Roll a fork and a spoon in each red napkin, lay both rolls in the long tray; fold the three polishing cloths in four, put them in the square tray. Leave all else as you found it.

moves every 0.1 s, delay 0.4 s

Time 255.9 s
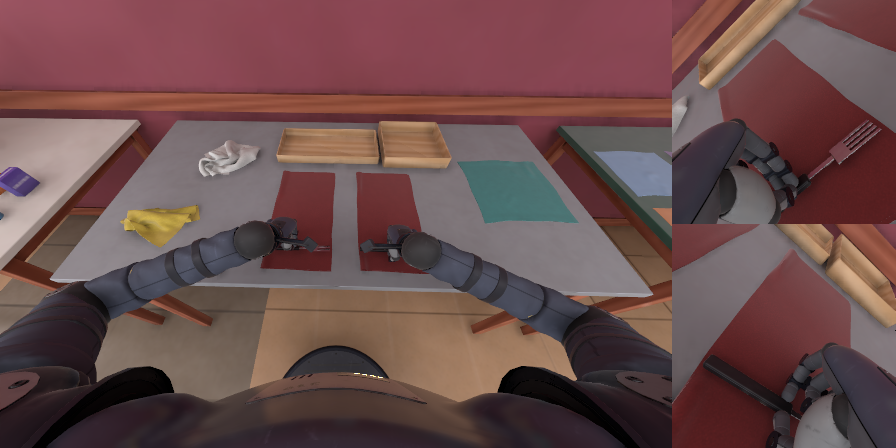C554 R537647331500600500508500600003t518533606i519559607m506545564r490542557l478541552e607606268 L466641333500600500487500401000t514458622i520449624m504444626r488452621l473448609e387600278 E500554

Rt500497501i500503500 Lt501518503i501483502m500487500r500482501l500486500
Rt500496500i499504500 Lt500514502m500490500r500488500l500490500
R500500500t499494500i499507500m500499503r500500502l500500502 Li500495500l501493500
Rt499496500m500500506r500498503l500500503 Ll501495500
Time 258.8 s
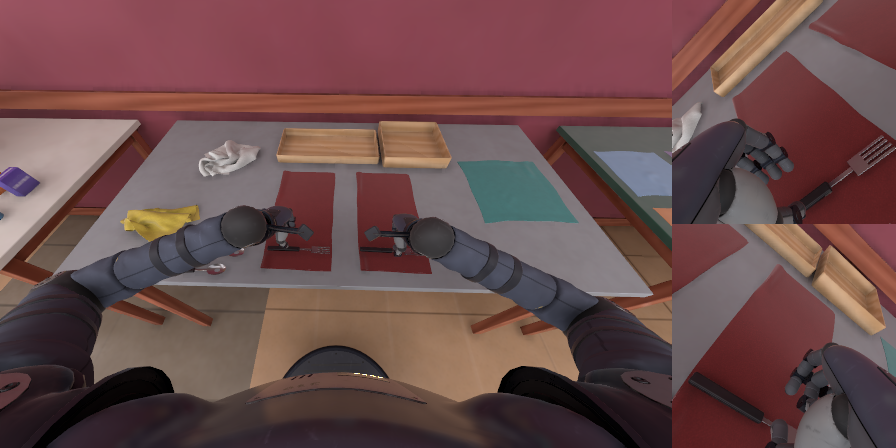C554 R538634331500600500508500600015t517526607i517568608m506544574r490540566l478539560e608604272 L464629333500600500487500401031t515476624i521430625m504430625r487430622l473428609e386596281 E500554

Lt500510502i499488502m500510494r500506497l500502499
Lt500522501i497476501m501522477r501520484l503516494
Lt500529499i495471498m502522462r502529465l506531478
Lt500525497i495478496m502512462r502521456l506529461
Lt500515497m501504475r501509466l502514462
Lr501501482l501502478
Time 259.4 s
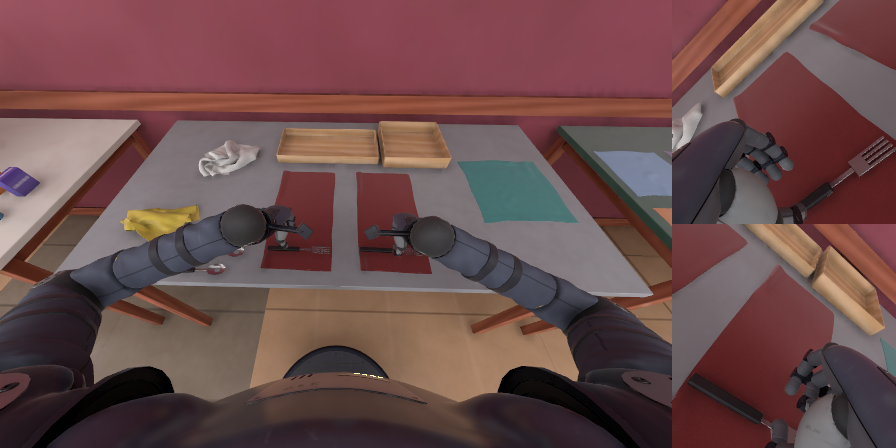C554 R538634331500600500508500600015t517526607i517568608m506544574r490540566l478539560e608603272 L464629333500600500487500401035t515480625i521426627m504433624r487431621l473428609e386596282 E500554

Lm500501495l500499490
Lt501500500i500501500r500499497
R504498500 L494499500t500492501i500509500l500500497
R510496501 L484498500t500487501i500510500
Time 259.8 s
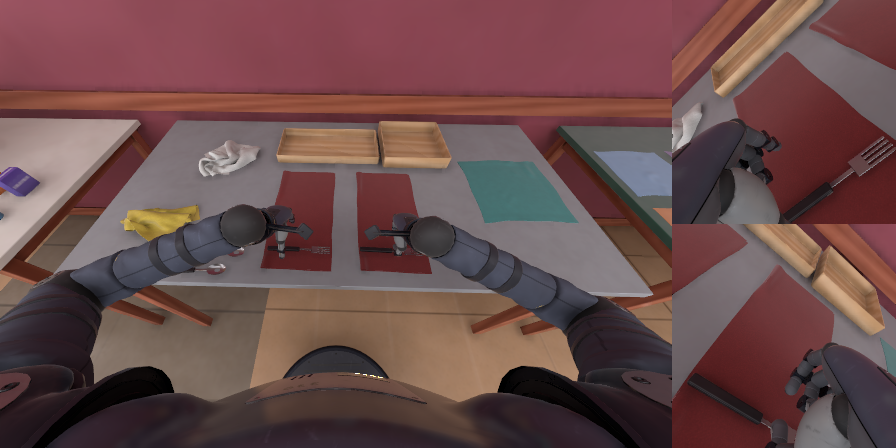C554 R538634331500600500508500600015t517526607i517568608m506544574r490540566l478539560e608603272 L464629333500600500487500401069t515510624i515398625m506455579r490460574l479462570e386596282 E500554

R516494502500499500500 L474498499500499500500t500486499i500508498
R520493503 L466497499500498500500t500488494i500510488
R522492503 L462497499500498500500t500488487i501512482
R523492503500499500500e520479490 L461497500500498500500t500489484i501510485
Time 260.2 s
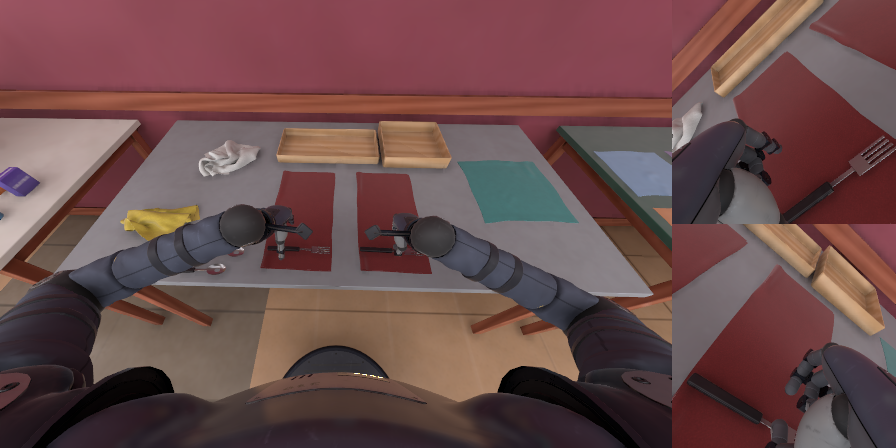C554 R539634331500600500508500600015t517526607i517568608m506544574r490540566l478539560e608603272 L463629333500600500487500401065t515510624i515402626m506456574r490460567l479461560e385595281 E500554

R524492503e519478490 L462497500t501489488i501510493
R524491504500499500500 L462498500500498500500t501488494i501510499
R523492503 L462501500t501490498i501505500
R523492503500499500500 L462507499500499500500t500497500i500504500
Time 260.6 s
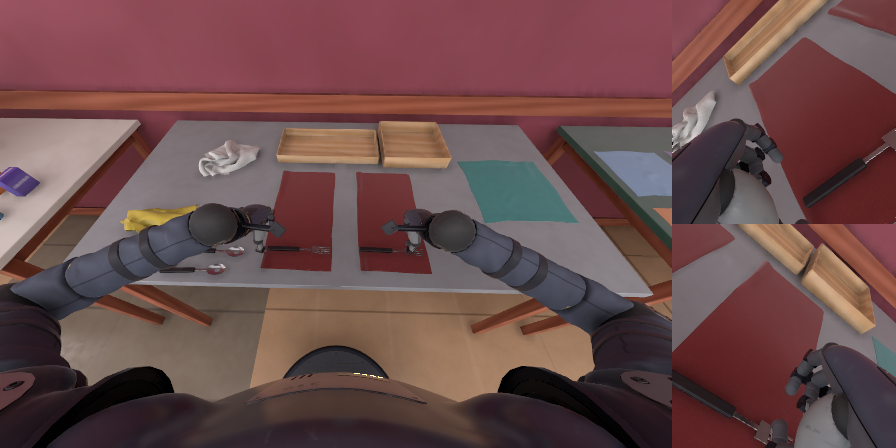C554 R547631333500600500507500600015t517526607i517568608m506544574r490540566l478539560e615597268 L449628333500600500489500401038t516491618i516419614m506456574r490460567l479461560e374588272 E500554

R523492504 L463512500500499500500i500502500
R523492504500499500500 L464514500500499500500
R523493503 L464515499500499500500t500499500
R524492503500499500500 L465515499500499500500t501498499i501504499r500500499l500500499
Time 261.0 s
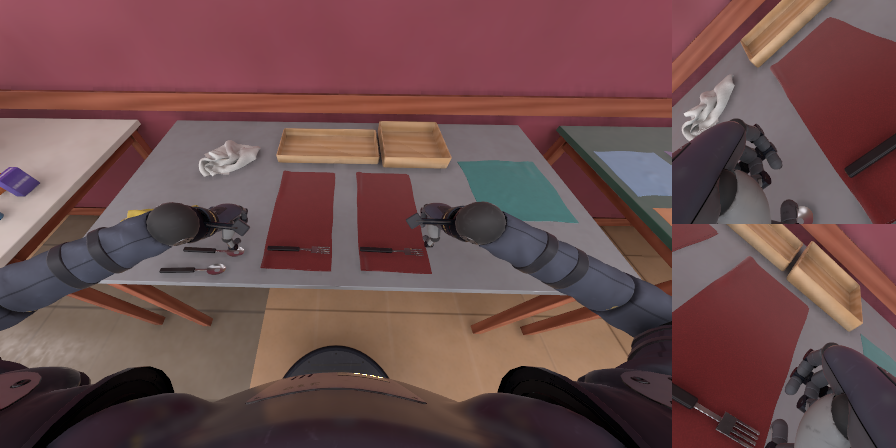C554 R558627334500600500505500600015t517526607i517568608m506544574r490540566l478539560e623588263 L432628333500600500492500400018t517477606i517430608m506456574r490460567l479461560e365576260 E500554

R520493503 L471513500500499500500t501497500i500501500
R514495502 L479509500t500496499i500503499m500500499r500500499
R507498501 L488505500t500499500i500498500m500500501r500500501l501500500
R502499501 Lm500500501r500500501
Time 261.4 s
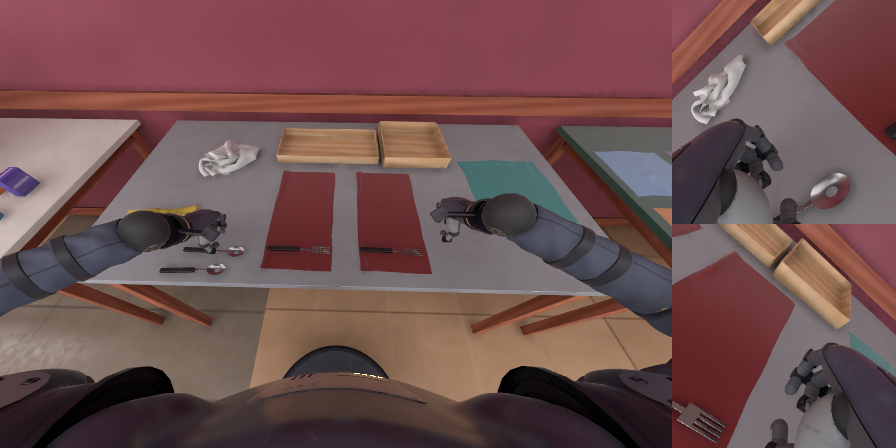C554 R568624336500600500504500600015t517526607i517568608m506544574r490540566l478539560e628580257 L416634333500600500493500400017t516476607i517432608m506456574r490460567l479461560e360566251 E500554

hold
hold
L500500500
L500504500
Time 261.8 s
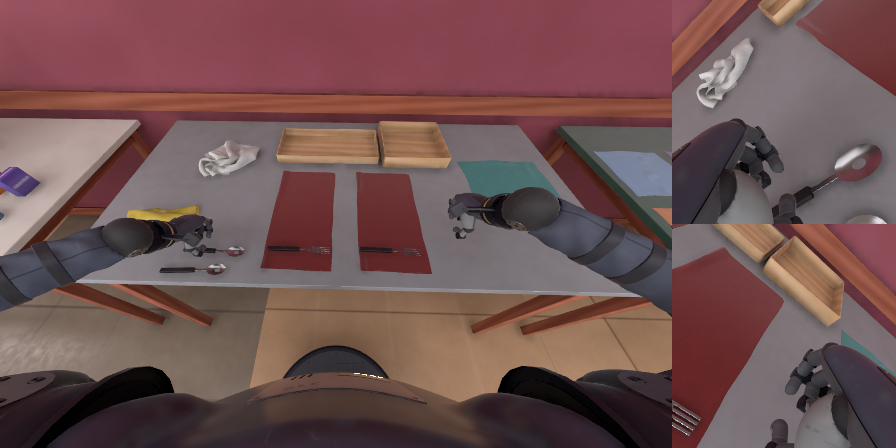C554 R575622336500600500503500600015t517526607i517568608m506544574r490540566l478539560e631574254 L406638333500600500494500400012t517473606i517434607m506456574r490460566l479461559e359562248 E500554

L500509500
L500513500
L500515500
L500516499
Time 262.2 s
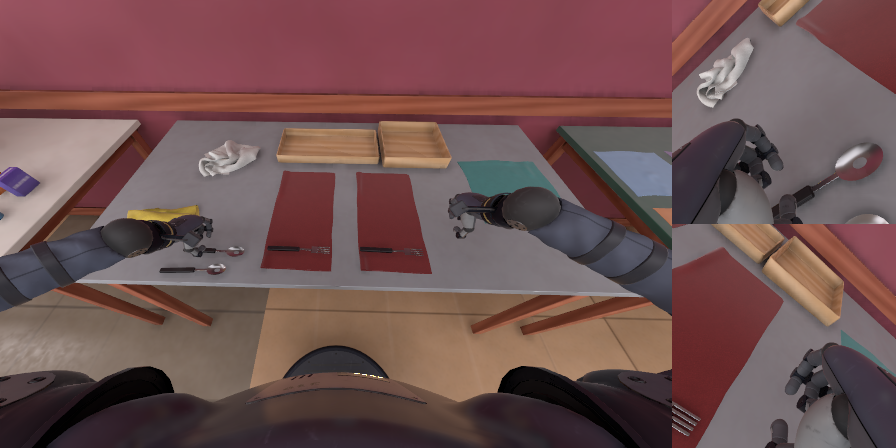C554 R575622337500600500503500600015t517526607i517568608m506544574r490540566l478539560e631574254 L406638333500600500494500400014t517474606i518432607m506456575r490460566l479461559e359562247 E500554

L500515500
L500511500
L500507500
L500504500
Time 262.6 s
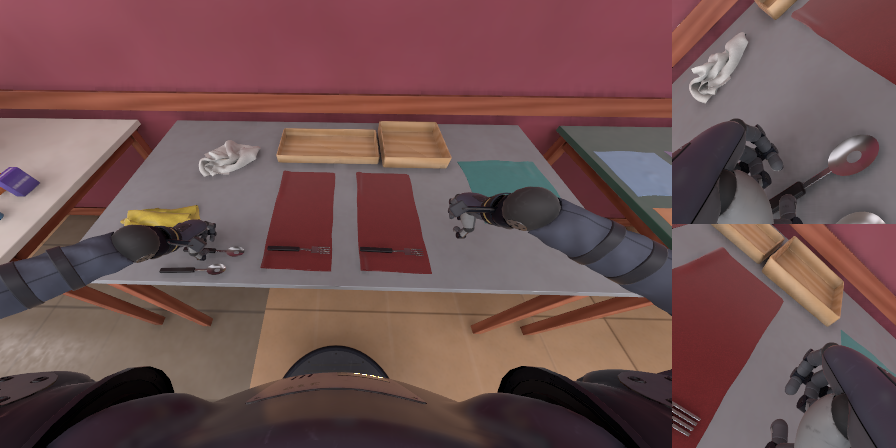C554 R575622337500600500503500600015t517526607i517568608m506544574r490540566l478539560e631574254 L406644333500600500494500400014t517474606i518432607m506456575r490460566l479461559e360565248 E500554

hold
Li499500501
hold
Lt500496500i500503501
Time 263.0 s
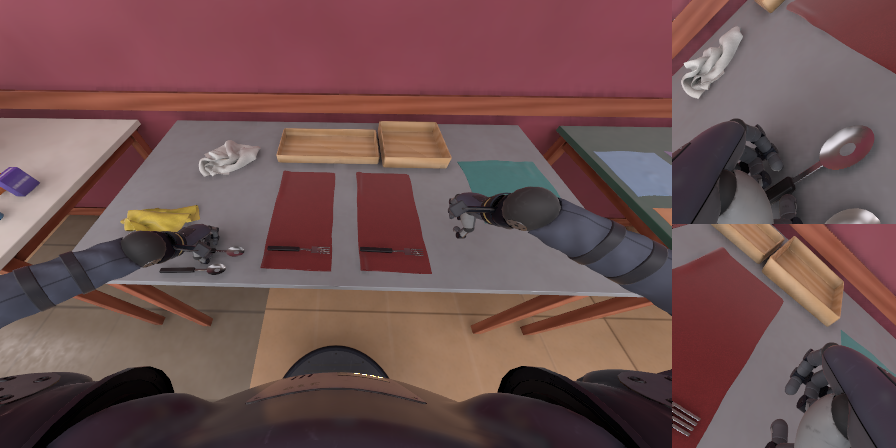C554 R575622337500600500503500600015t517526607i517568608m506544574r490540566l478539560e631574254 L406648333500600500494500400014t517474606i518432607m506456575r490460566l479461559e360568249 E500554

Lt500495500i500504500
Li500505500
Li500505500
Li500504500
Lt500499500i500504500
Lt500498500i500504500
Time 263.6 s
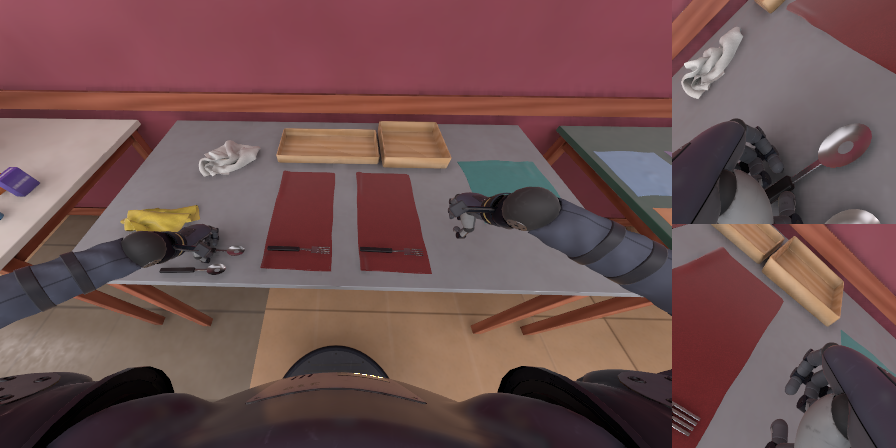C554 R575622337500600500503500600015t517526607i517568608m506544574r490540566l478539560e631574254 L406648333500600500494500400009t517470606i518435607m506456575r490460566l479461559e360568249 E500554

Lt500497500i500504501
Lt501500500i500500501
Lt501499499i501501499m500500499r500500499l500500499
Lt501497498i501503498m500500497r500500497l500500497
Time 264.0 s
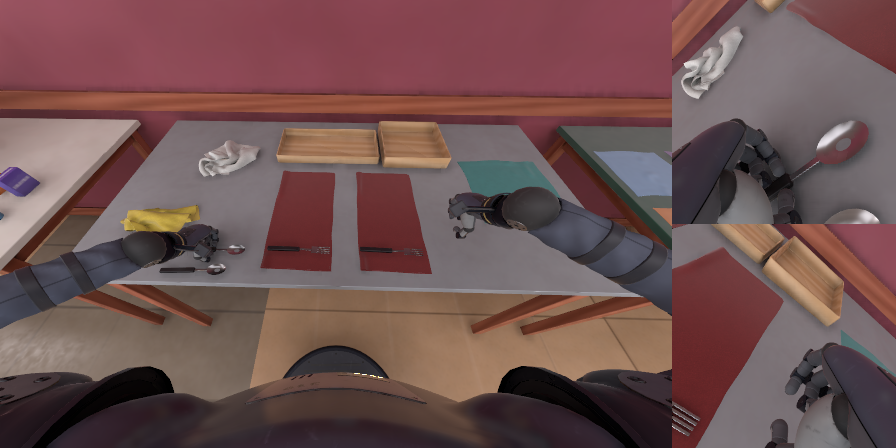C554 R575622337500600500503500600015t517526607i517568608m506544574r490540566l478539560e631574254 L406648333500600500494500400005t517468606i518440607m506456575r490460566l479461559e360568249 E500554

hold
Lt500497499m500500497r500500497l501500497
Li500503499m500500497r500500497
Lt500497499m500500497r500500497l501499498
Li500504499m500500497r500500497l500499498
hold
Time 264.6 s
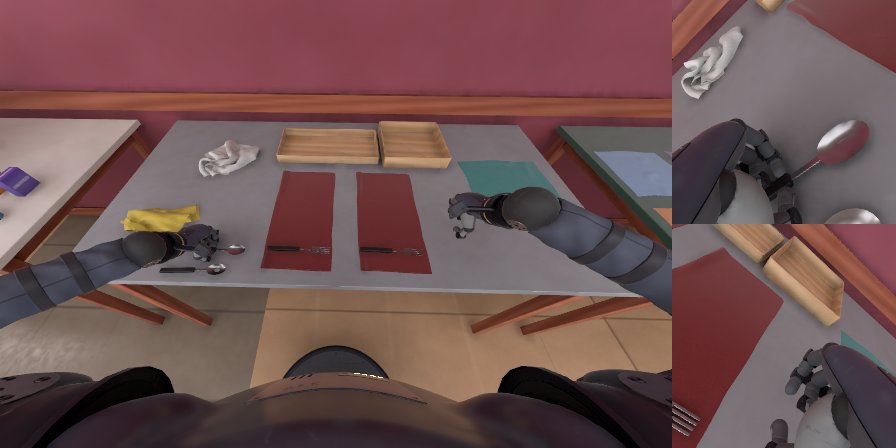C554 R575622337500600500503500600015t517526607i517568608m506544574r490540566l478539560e631574254 L406649333500600500494500400003t518467606i519441607m506456572r490460564l479461557e360568249 E500554

Lm500500497r500499498l500499498
hold
hold
L500499500m500499499r500499499
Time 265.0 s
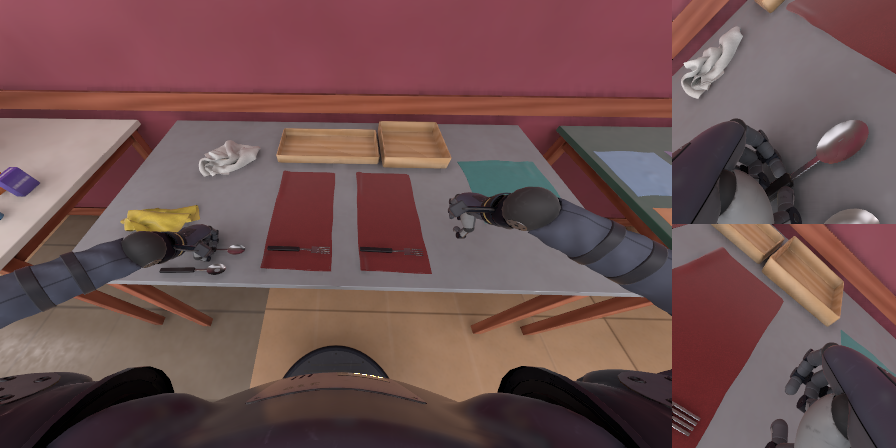C554 R575622337500600500503500600015t517526607i517568608m506544574r490540566l478539560e631574254 L406648333500600500494500400003t518466606i518441607m506456568r490460560l479460554e360568249 E500554

L500496500
L500493500
L500491500
L500491500
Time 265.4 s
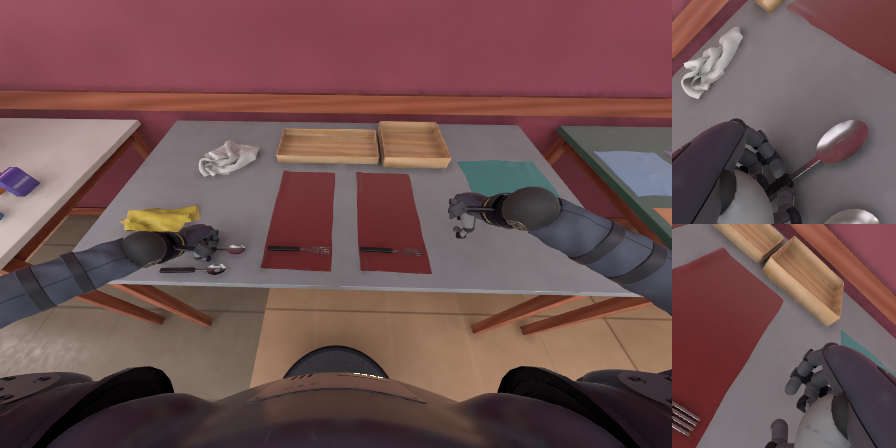C554 R575622337500600500503500600015t517526607i517568608m506544574r490540566l478539560e631574254 L406648333500600500494500400003t518467606i518441607m506456566r490459559l479459552e360568249 E500554

L500491500
L500493500
L500496500
L500498500
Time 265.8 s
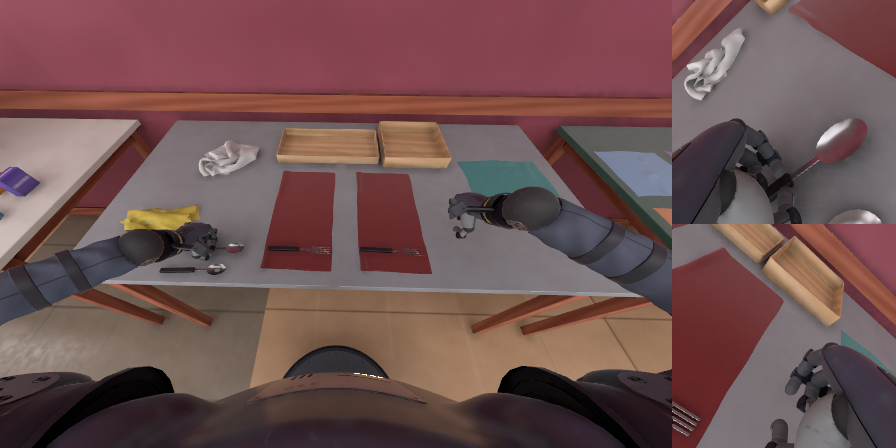C554 R575622337500600500503500600015t517526607i517568608m506544574r490540566l478539560e631574254 L406646333500600500494500400003t518467606i518441608m506455565r490458558l479459552e360566249 E500554

hold
hold
L508493501
L517486502
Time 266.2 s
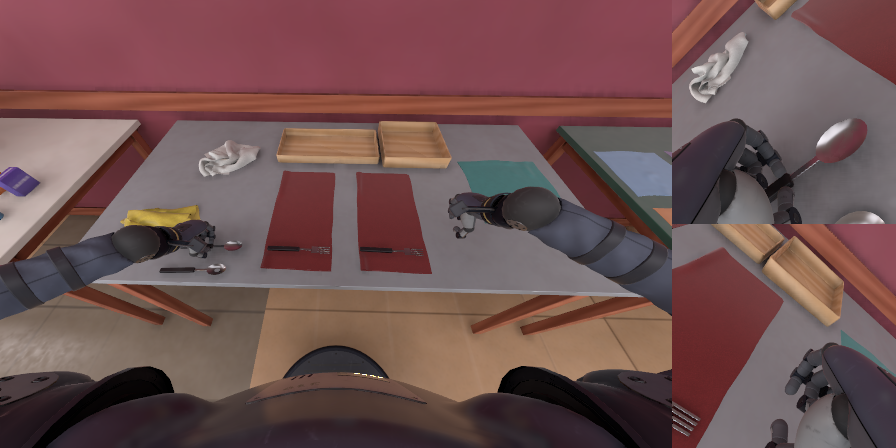C554 R575622337500600500503500600015t517526607i517568608m506544574r490540566l478539560e631574254 L406643333500600500494500400003t518467606i518441608m506455565r490458558l479459552e360565248 E500554

R501500500 L525480503
L530477504e504509514
L534481504
L537488503
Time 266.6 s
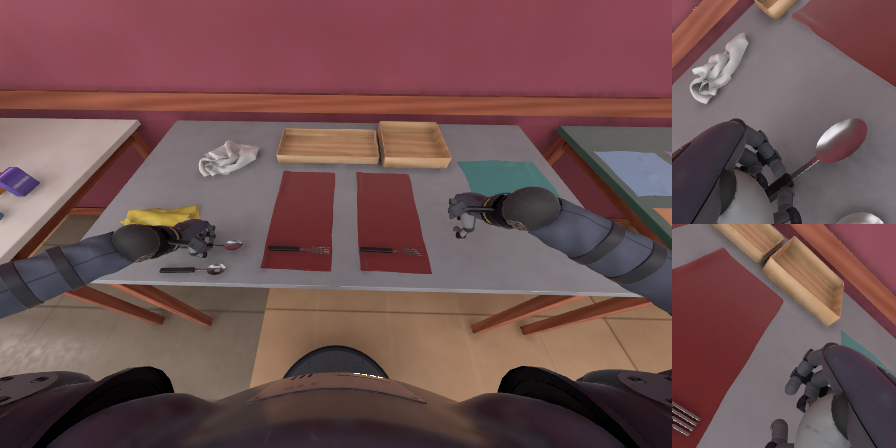C554 R575622337500600500503500600015t517526607i517568608m506544574r490540566l478539560e631574254 L408642333500600500494500400003t518467606i518441608m506455565r490458558l479459552e360565249 E500554

L539495501
L540498501
L540500501
L540500501
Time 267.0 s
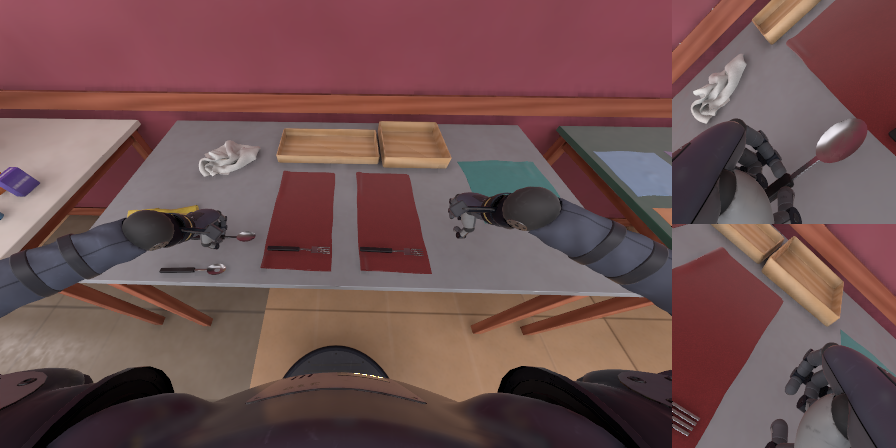C554 R575622337500600500503500600015t517526607i517568608m506544574r490540566l478539560e631574254 L420633335500600500494500400003t518467606i518441608m506455565r490458558l479459552e362570254 E500554

L540500501
L540500500
L540500500e529521528
L540500501
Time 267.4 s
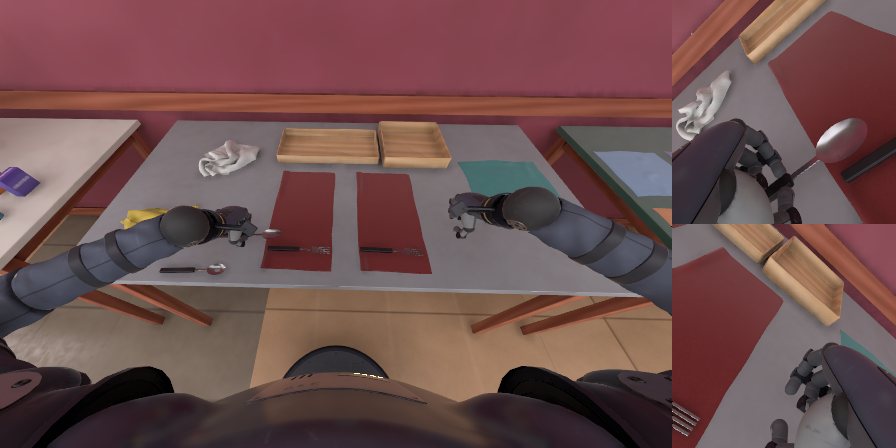C554 R575622337500600500503500600015t517526607i517568608m506544574r490540566l478539560e631574254 L438632335500600500494500400003t518467606i518441608m506455565r490458558l479459552e369583265 E500554

L540500501
L540500501
L540500501
L540499501
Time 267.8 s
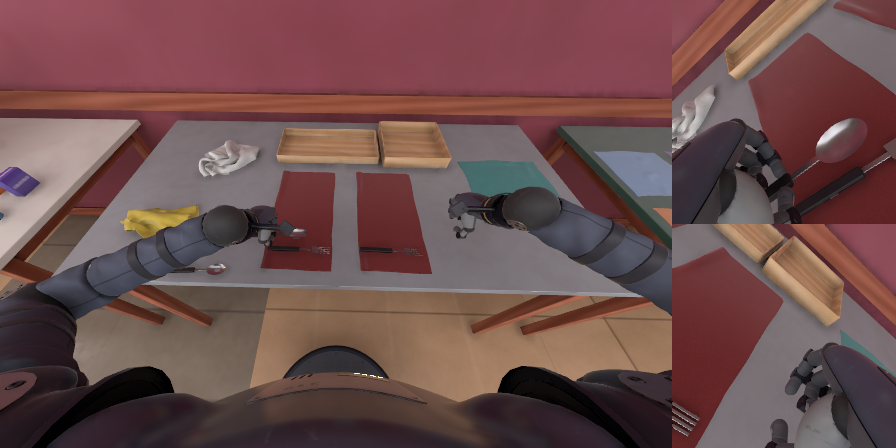C554 R575622337500600500503500600015t517526607i517568608m506544574r490540566l478539560e631574254 L456632335500600500494500400003t518467606i518441608m506455565r490458558l479459552e381594277 E500554

L540500500e537509520
L540500500e537506518
L540500501e538506515
L540500501e539505514
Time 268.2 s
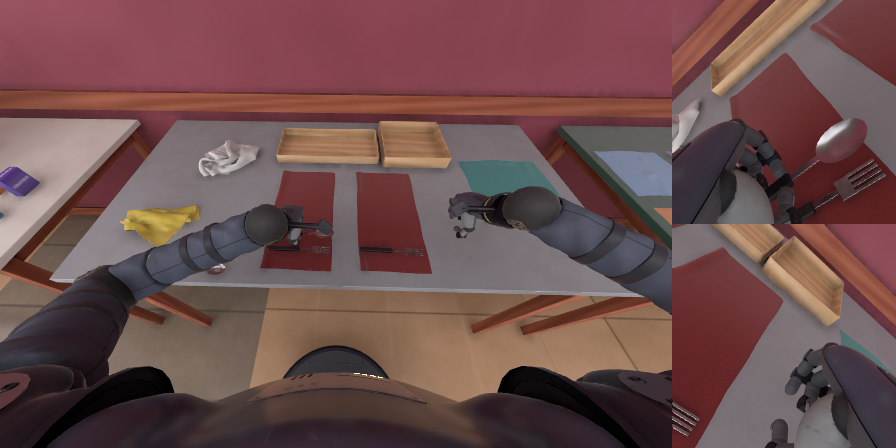C554 R575621337500600500503500600015t517526607i517568608m506544574r490540566l478539560e631574254 L474631336500600500494500400003t518467606i518441608m506455565r490458558l479459552e397602287 E500554

L540499500e539503512
L540500500e539502510
L540501501e538500508
L539503500e537500506
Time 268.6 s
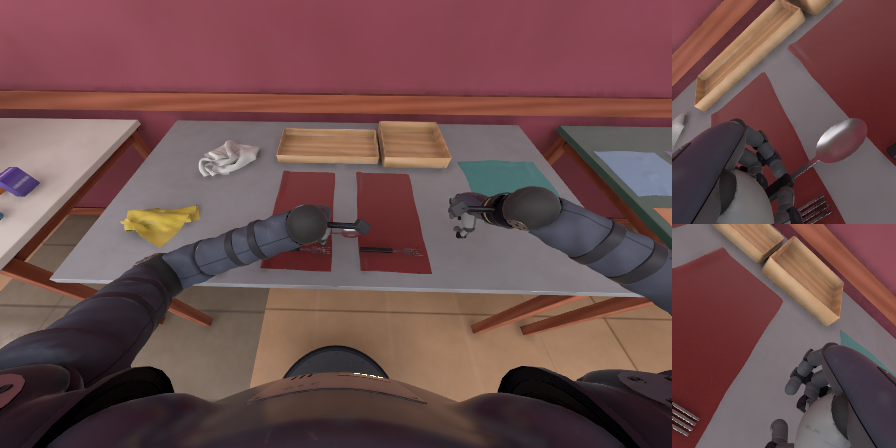C554 R575622337500600500503500600015t517526607i517568608m506544574r490540566l478539560e631574254 L492632336500600500494500400003t518467606i518441608m506455565r490458558l479459552e414605295 E500554

L539506500e536500503
L538510500e535501500
L538512499t499497499i501504497r499499499e533497501
L536512499e529489506
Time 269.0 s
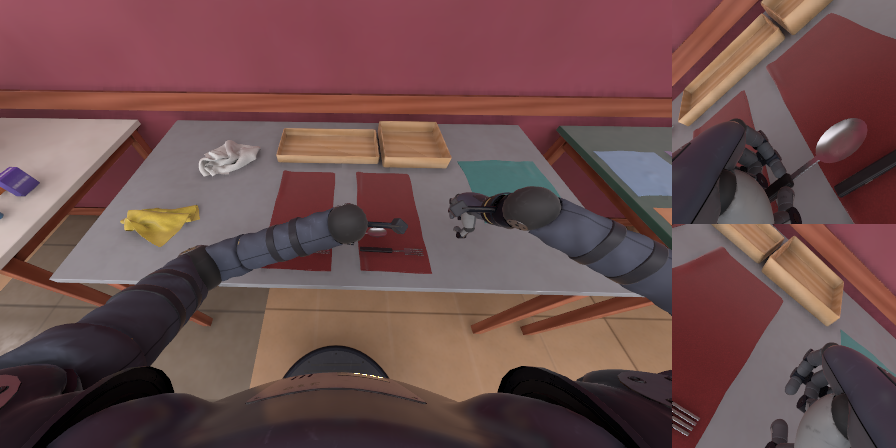C554 R575622337500600500503500600015t517526607i517568608m506544574r490540566l478539560e631574254 L510632336500600500494500400003t518467606i518441608m506455565r490458558l479459552e431606300 E500554

L528509500e521485509
L517506500e513487508
L508503500e505493505
L502500500
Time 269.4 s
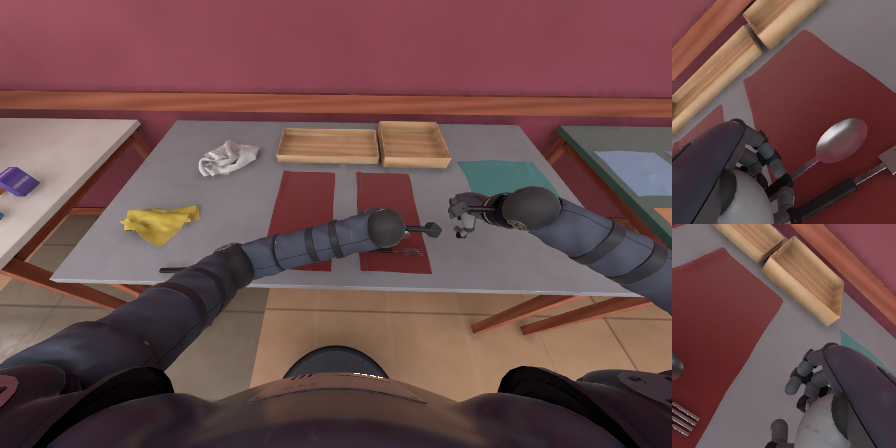C554 R575622337500600500503500600015t517526607i517568608m506544574r490540566l478539560e631574254 L527636336499600500494500400003t517467606i518441608m506455565r490458558l479459552e447606301 E500554

hold
hold
hold
hold
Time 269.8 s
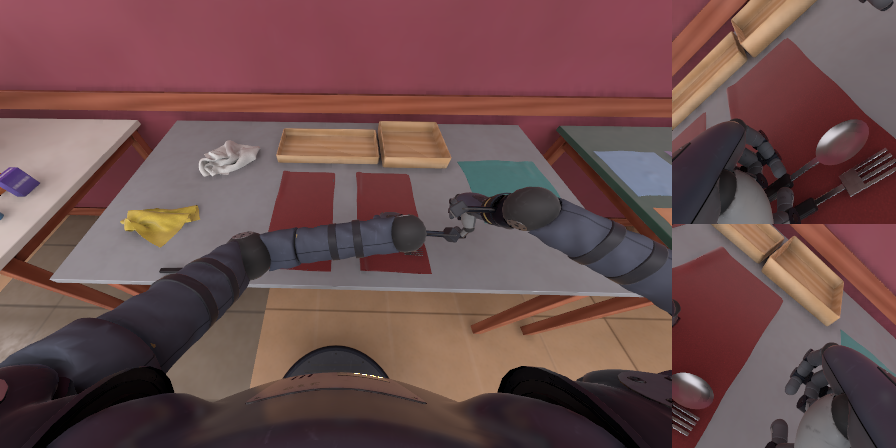C554 R575622337500600500503500600015t517526607i517568608m506544574r490540566l478539560e631574254 L536639336500600500494500400003t517467606i518441607m506455565r490458557l479459552e454600304 E500554

L500501497e499498502
L499502495500501500500e498496503
L499502494e497496503
L499503493500502500500e497496503
L499505492e497499501
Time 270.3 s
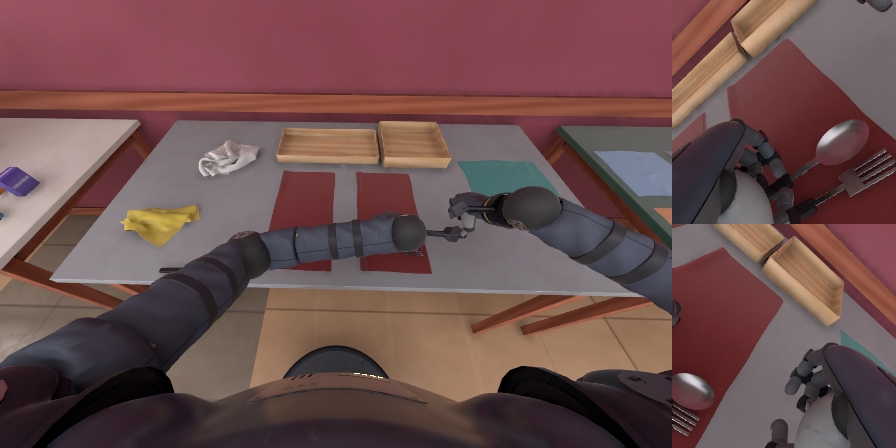C554 R575622337500600500503500600015t517526607i517568608m506544574r490540566l478539560e631574254 L536639336500600500494500400003t517467606i518441607m506455565r490458557l479459552e454600304 E500554

L499506493500501500500
L500507496500501500500
L500508498
L499507499
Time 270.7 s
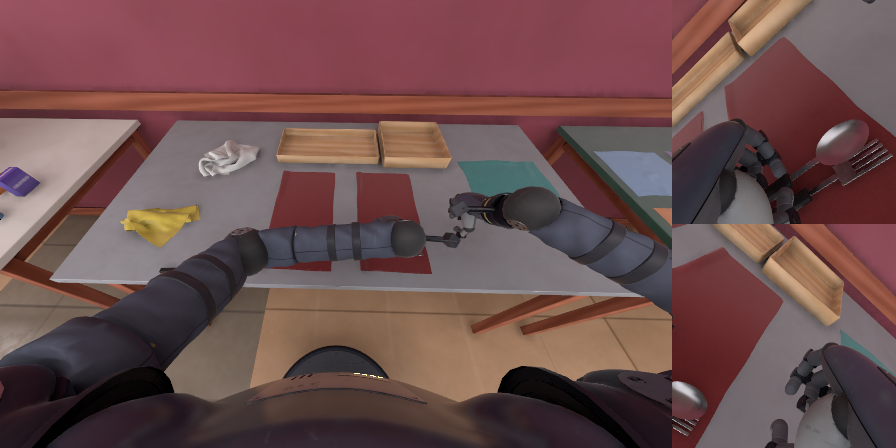C554 R575622337500600500503500600015t517526607i517568608m506544574r490540566l478539560e631574254 L536641333500600500492500400003t517467606i518441607m506455565r490458557l479459552e453599305 E500554

L499504500
L500502500
hold
hold
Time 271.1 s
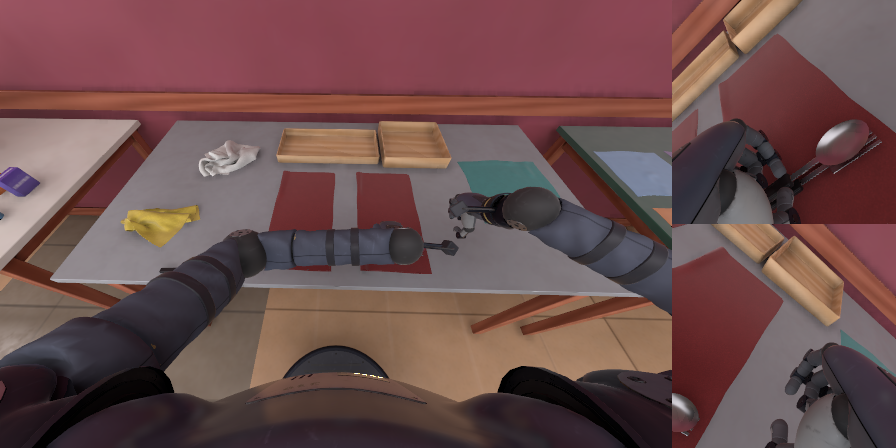C554 R575622337500600500503500600015t517526607i517568608m506544574r490540566l478539560e631574254 L536644331500600500491500400003t517467606i518441607m506455565r490458557l479459552e452600304 E500554

hold
hold
hold
L500501500
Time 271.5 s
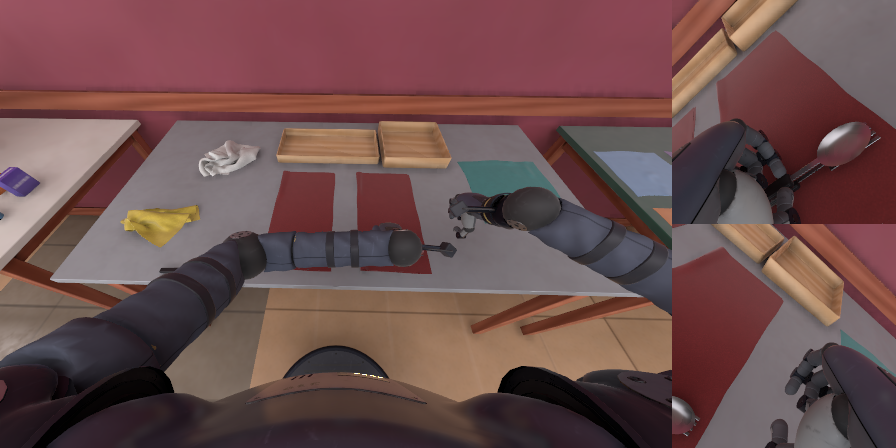C554 R575622337500600500503500600015t517526607i517568608m506544574r490540566l478539560e631574254 L536645331500600500491500400003t517467606i518441607m506455565r490458557l479459552e452601304 E500554

hold
L500501500
hold
hold
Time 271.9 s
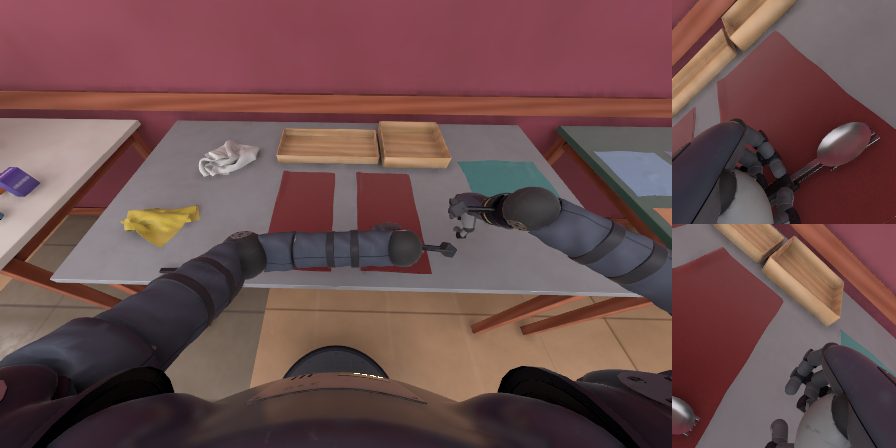C554 R575622337500600500503500600015t517526607i517568608m506544574r490540566l478539560e631574254 L536645331500600500491500400003t517467606i518441607m506455565r490458557l479459552e452601304 E500554

hold
Lt500499499i500502499
Lt500500499i500501500
Lt500502500i500499500
Lt500504501i500497500
Lt500505502i500496500
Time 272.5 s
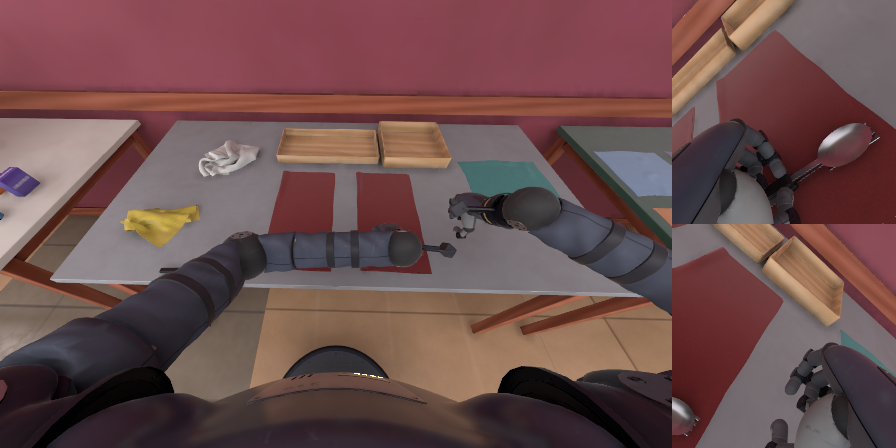C554 R575622337500600500503500600015t517526607i517568608m506544574r490540566l478539560e631574254 L536646331500600500491500400003t517467606i518441607m506455565r490458557l479459552e452601304 E500554

Lt500505501i499493500m500501502r500500502l500500502
Lt500503499m500501505r500500503l500501502
Lm500501507r500500504l501503503
Lm500500506r500502506l501502503
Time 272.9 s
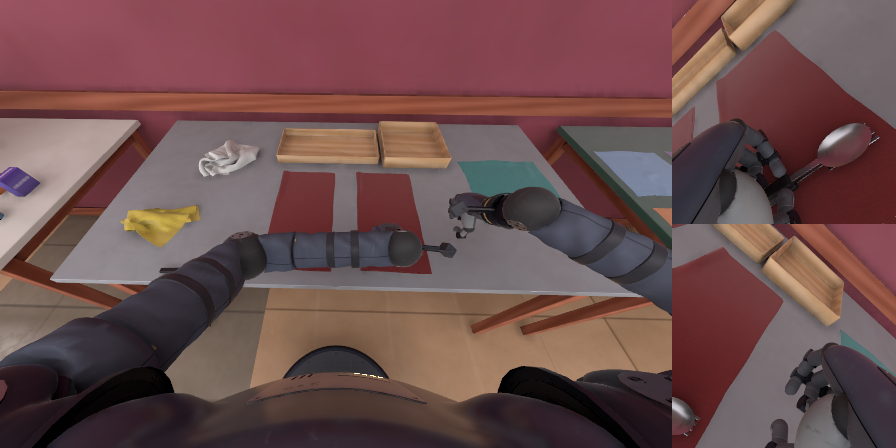C554 R575622337500600500503500600015t517526607i517568608m506544574r490540566l478539560e631574254 L536646331500600500491500400006t517469606i518440607m506455565r490458557l479459552e452601304 E500554

Lm500500504r500502504l501501503
Lr500501503
Lm500500501r500500502l500500502
hold
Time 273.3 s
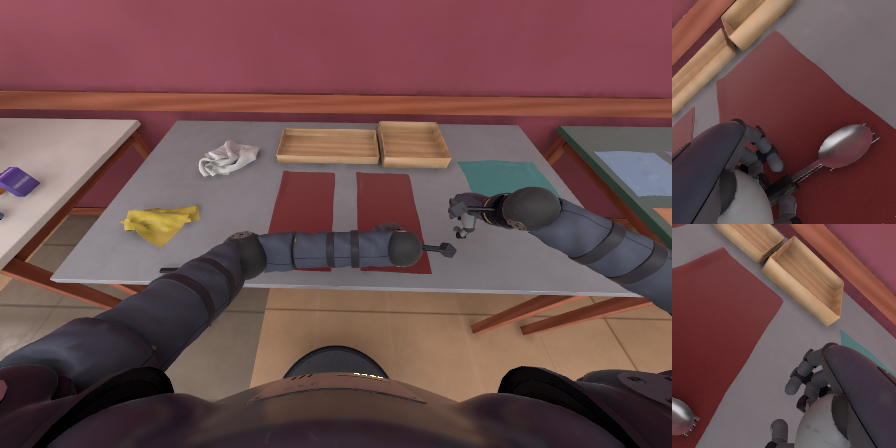C554 R575622337500600500503500600015t517526607i517568608m506544574r490540566l478539560e631574254 L536646331500600500491500400013t517473606i517433607m506457570r490458560l479460555e452601304 E500554

hold
L499495499l500499501
L499489499
L499484500e499488509
L499482500e499481513
